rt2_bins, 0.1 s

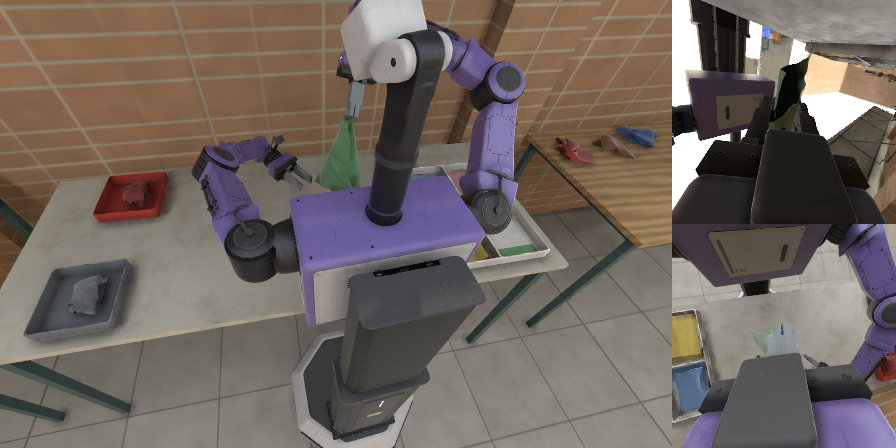R 346 -19 1282, -55 28 -79, 8 96 28, 2. L 472 91 968, -76 -62 -18, 63 -77 0, 37. Base. Camera -306 190 1667, 63 -17 -76, -23 -97 3

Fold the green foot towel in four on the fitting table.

0 128 128 128 128 128 128 255 128 126 126 128 128 124 156 128 128 128
